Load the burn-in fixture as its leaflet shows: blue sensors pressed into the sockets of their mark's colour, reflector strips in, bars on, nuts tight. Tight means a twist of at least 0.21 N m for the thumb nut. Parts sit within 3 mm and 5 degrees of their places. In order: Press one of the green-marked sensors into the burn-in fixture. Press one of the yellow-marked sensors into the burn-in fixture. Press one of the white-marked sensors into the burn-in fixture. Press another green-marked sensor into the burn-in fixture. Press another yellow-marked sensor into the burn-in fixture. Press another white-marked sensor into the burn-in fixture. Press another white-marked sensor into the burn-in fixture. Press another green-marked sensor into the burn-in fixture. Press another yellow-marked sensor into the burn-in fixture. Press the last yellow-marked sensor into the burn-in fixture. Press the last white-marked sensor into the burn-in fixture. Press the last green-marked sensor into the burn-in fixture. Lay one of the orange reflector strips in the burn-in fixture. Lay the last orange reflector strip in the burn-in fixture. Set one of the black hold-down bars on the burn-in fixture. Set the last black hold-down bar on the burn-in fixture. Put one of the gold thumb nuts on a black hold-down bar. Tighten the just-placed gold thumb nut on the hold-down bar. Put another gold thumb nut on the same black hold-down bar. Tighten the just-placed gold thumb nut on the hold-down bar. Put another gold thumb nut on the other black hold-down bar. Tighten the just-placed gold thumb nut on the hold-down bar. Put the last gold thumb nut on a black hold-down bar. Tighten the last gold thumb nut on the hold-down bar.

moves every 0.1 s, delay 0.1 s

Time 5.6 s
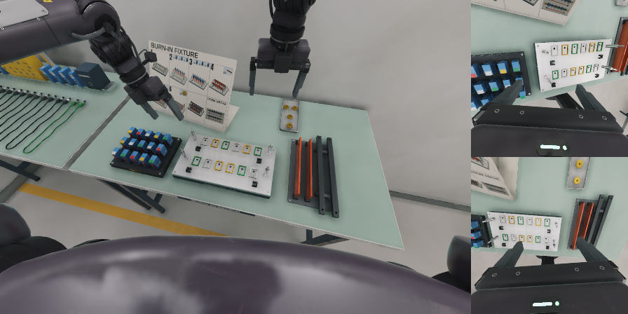C556 R526574354500600500600500494110e570502293 L441596355526596493590473466110e395519290

R501499498 L480488506502496511500e514480502
L480488505502495510500e513483500
L481489503502495509500e512485500
L484490502502496508500e511487500
L487491502502497507500e510490501
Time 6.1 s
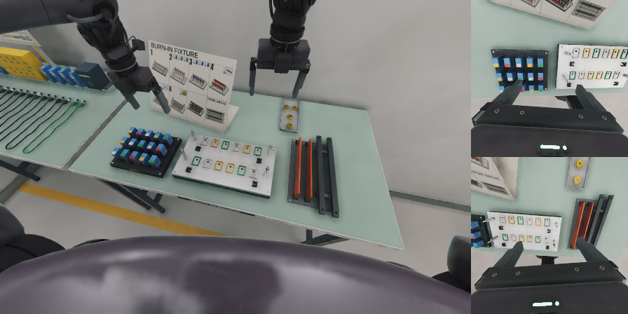C556 R526574354500600500600500494110e570502293 L431591358509600497596491473110e399511289

L490492501502497505500e508493501
L493494500501498503500e506495501
L496496499500499502500
hold
hold
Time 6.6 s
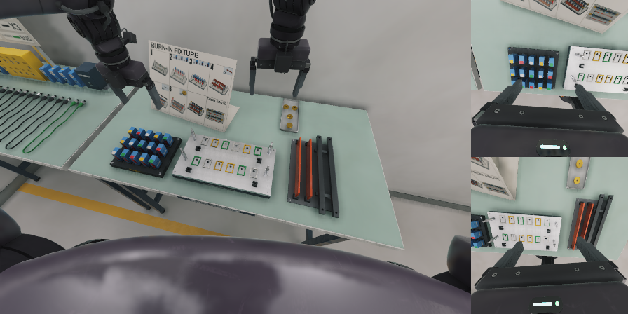C556 R526574354500600500600500494110e570502293 L425588359501600499597499477110e402507288

hold
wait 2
L502498497
hold
L502499498
hold
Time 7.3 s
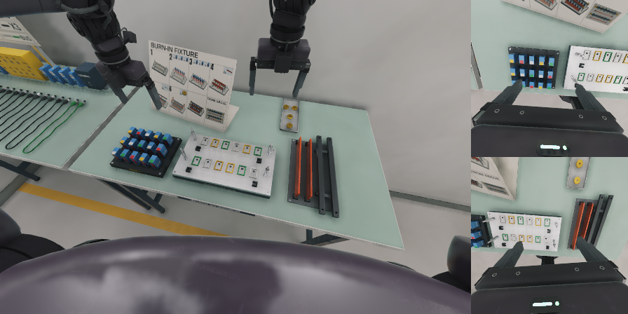C556 R526574354500600500600500494110e570502293 L426587359500600499597499477110e402507288

hold
R504502497 L502501499501500500485
R509504494e506499498 L502505499501500500471
R515507491500502500500e512497494 L503510500
R520510490e517496492 L503514501500500500460
R527514487500502500500e522496489 L503518502500500500467
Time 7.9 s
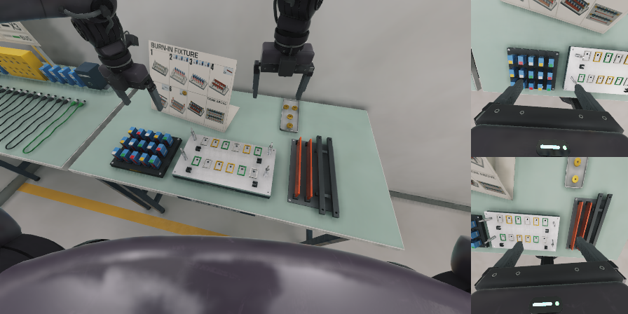C556 R530576352500600500600500492110e574501291 L426590359501600500597499477099e402508288

R533517484500503500500e527499487 L503522502500500500467
R537519482500503501500e532505487 L504526502
R540519481500504501500e535508487 L504528503500500501481
R541519481500504500500 L504529502e500519513
R541520482500503500500 L503529501501500500494e496525511
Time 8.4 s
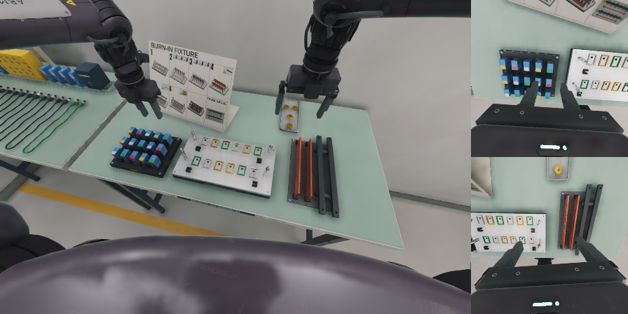C556 R548586344499600500599501487110e591502283 L428604361500600499597500477037e402513293

R538520482500503500500 L501527501e498522509
R534519482500503499500 L501524500e500519509
R530517484500503499500 L501522500e500518508
R525514487500503500500 L501519500
R520511490500503500500 L500515499
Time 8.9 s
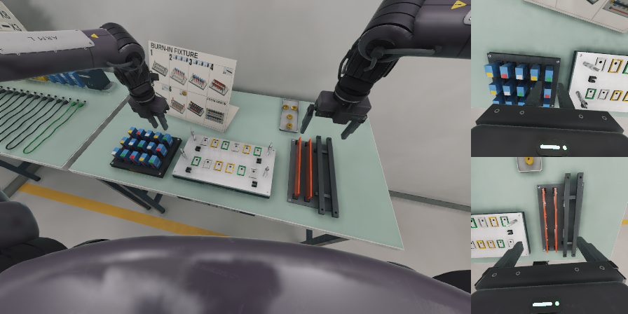C556 R567597335500600500598500481110e607508274 L428619363500600500597500477031e399525297

R516508492500502500500 L500511499
R510505493500502500500 L500507499
R505502495 L501504499e501507503
R502500497
hold
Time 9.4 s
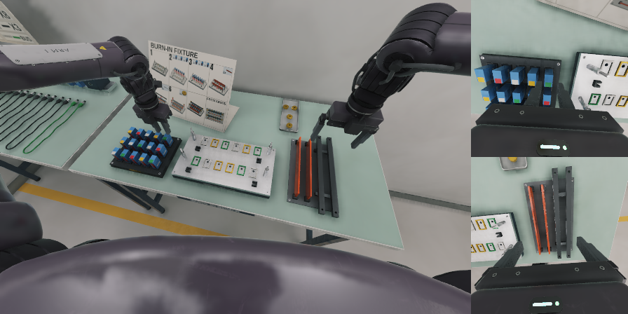C556 R575601332499600500597501477110e612511269 L428625363500600500597500477031e399528299

hold
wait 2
L499499499
R500499498
hold
hold
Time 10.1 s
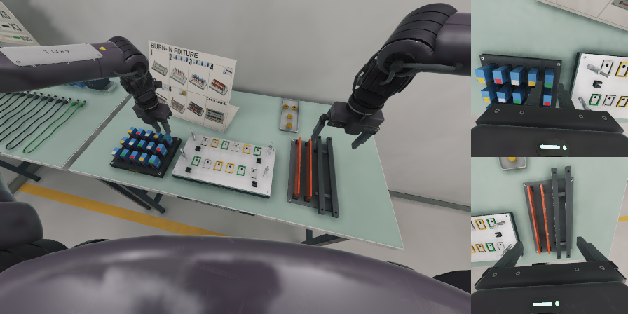C556 R575601331499600500597501477110e612511269 L428625363500600500597500477031e399529299

L499501498
L499504498
L499507498
L499509499500499500500
L499513499
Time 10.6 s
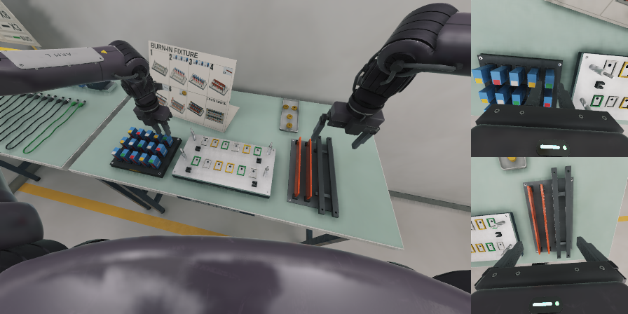C556 R575601331499600500597501477110e612511269 L428627363500600500597500477031e399530299

L500516499e501516505
L500515499
L499513499
L500509499
L500507498
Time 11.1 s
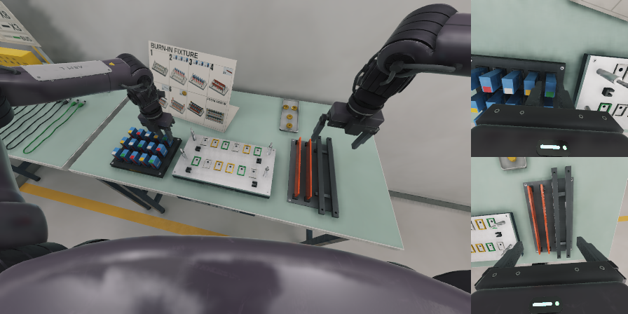C556 R575601331499600500597501477110e613511269 L428635363500600500598500478031e399535300

L500504498
L500502498
hold
hold
L500499499500500500469
hold
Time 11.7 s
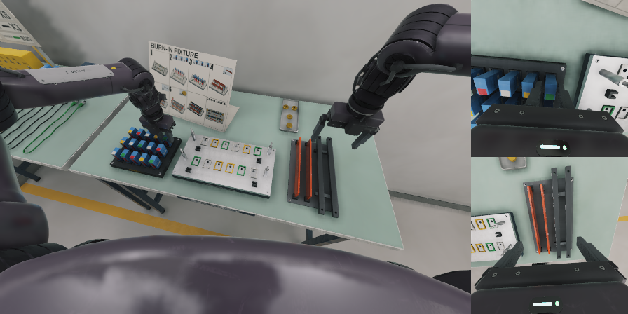C556 R575601331499600500597501477110e612511269 L428637363500600500597500478031e399537300

hold
hold
hold
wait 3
L500495498
L500489498
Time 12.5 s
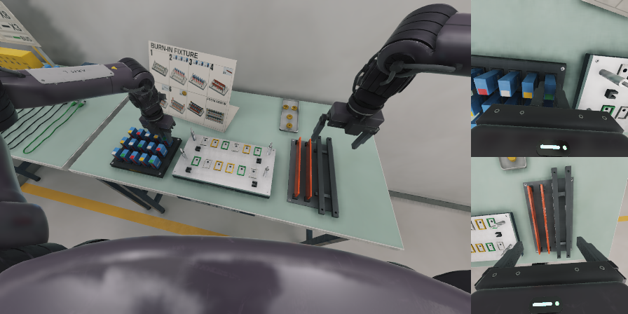C556 R575601331499600500597501477110e612511269 L427637363500600500597500478019e399537300

L500481500
L500475500
L499467499
L500461498
L507458497e505481498
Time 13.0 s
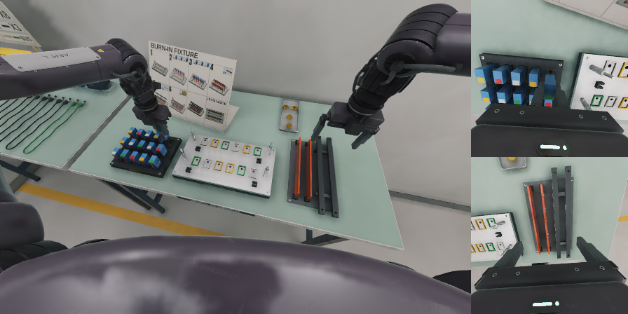C556 R575601331499600500597501477110e612511269 L427624363500600500598500478019e397532298

L516460497e510480501
L530469496e516481506
L542482494e522484510
R501500499 L547493493e524491512
L547498492e523497513
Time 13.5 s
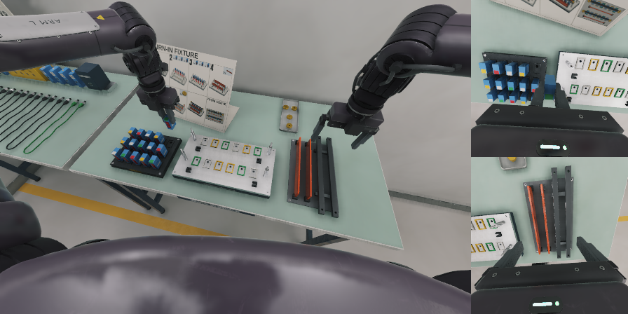C556 R575601331499600500597501477110e612511269 L442608361500600500597500478019e403522299

L547499491e524498513
L546500491e528493512
L545501491e530493512
L545501492e530498512
L545501492e530502512
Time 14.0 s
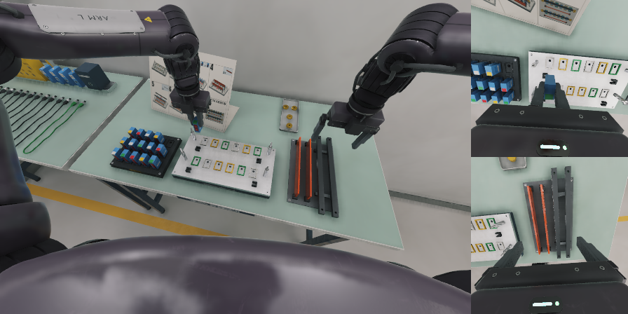C556 R575601331499600500597501477110e612511269 L468608357500600500598500478019e416518305

L545500492e532503511
L545499492e533503510
L544500492e535504508
L544499494e537504506
L546499493e540505505
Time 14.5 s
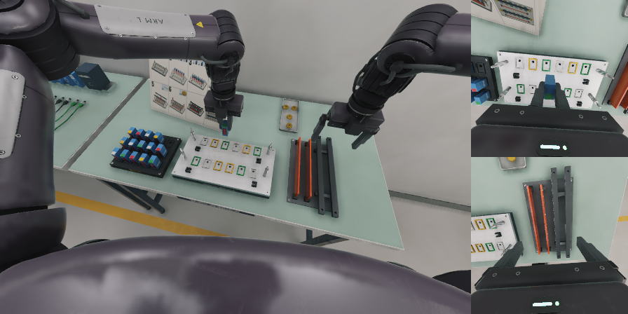C556 R575601331499600500597501477110e612511269 L493609354500600500598500478019e433519310

L547500493e543506503
L546504493e543508501
L541512493e539513500
L532520494e532517500
L519525496e522519501
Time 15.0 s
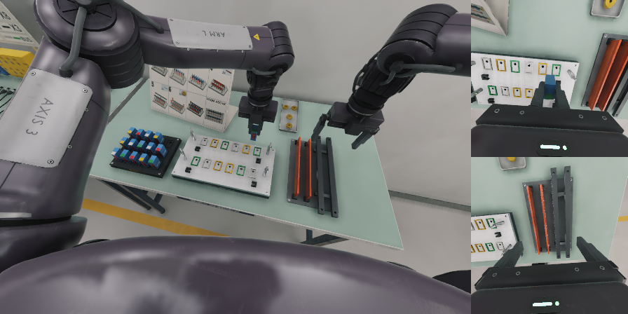C556 R575601331499600500597501477110e612511269 L518613351500600500597500478019e455523312

L509527498
L503524499
L499518499
L498511499
L499506498
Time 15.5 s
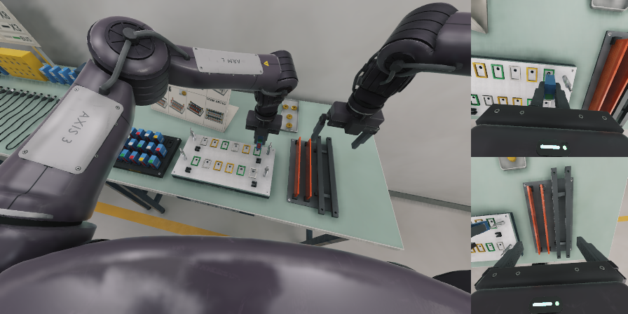C556 R575601331499600500597501477110e612511269 L522626350500600500597500478019e462532313

L499502498
hold
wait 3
L497499499
hold
hold
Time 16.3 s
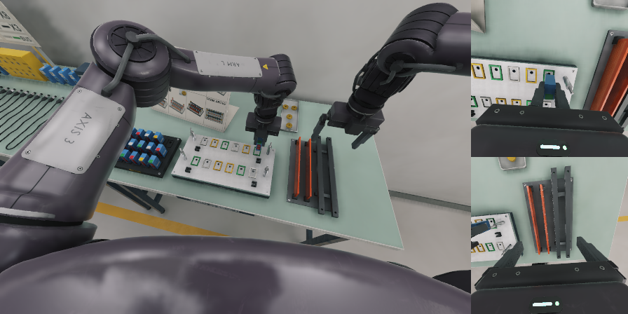C556 R575601331499600500597501477110e612511269 L522626350500600500597500478019e461533313

L498500499
hold
hold
hold
L499501498
L498503498
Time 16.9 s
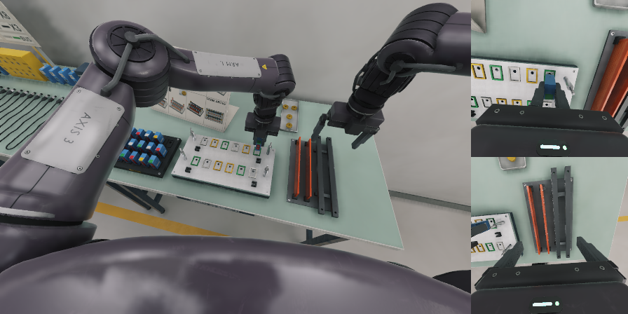C556 R575601331499600500597501477110e612511269 L522627350500600500597500478019e461533313

L498505498
L498505499
L498504499
L498502498
L498501498
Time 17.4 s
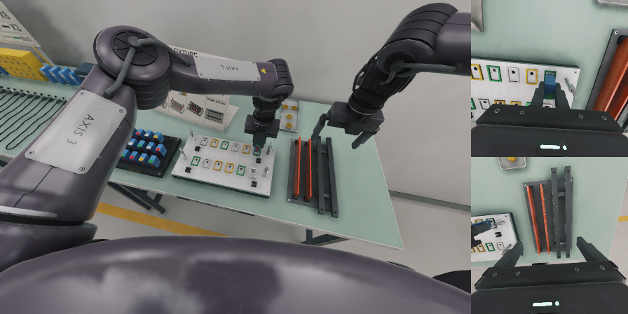C556 R575601331499600500597501477110e612511269 L522629350500600500597500478019e461534313

L499500499500501499500
L499499499
hold
hold
hold
L499500499
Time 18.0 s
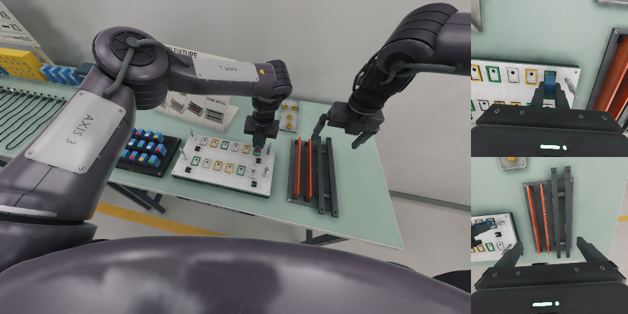C556 R575601331499600500597501477110e612511269 L522630350501600500597499477019e460534313

L499501499
L499502499
L499502500
hold
L499501498
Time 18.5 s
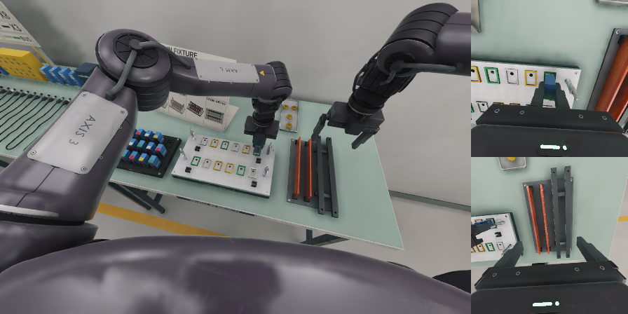C556 R575601331499600500597501477110e612511269 L522631350501600500597499477019e461535313

L498502498
L498503498
L498504498
L498505498
L499499498
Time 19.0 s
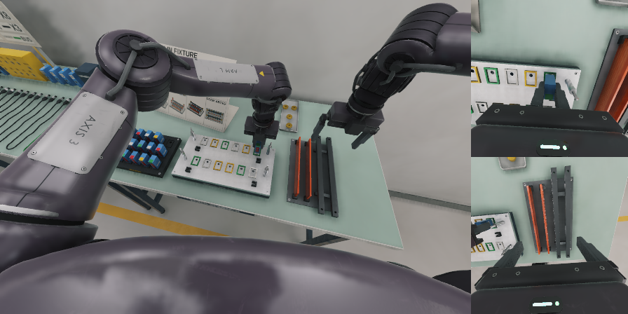C556 R575601331499600500597501477110e612511270 L522631351501600500597499477019e461535314

hold
hold
hold
hold
hold
